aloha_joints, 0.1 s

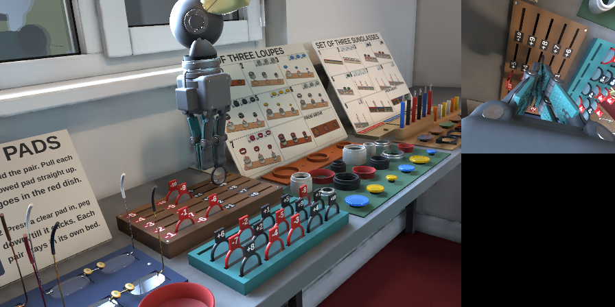R joints 146 9 30 108 -31 -50 -41, 679 -35 77, 0 0 -100, -99 10 0, 3. Torso joints 405. Camera 198 463 294, 63 -72 -30, -77 -64 -8
[2.548, 0.153, 0.524, 1.881, -0.538, -0.864, -0.720, 0.02, 0.405]

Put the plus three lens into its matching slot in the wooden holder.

[2.534, 0.145, 0.515, 1.887, -0.547, -0.836, -0.715, 0.00, 0.405]
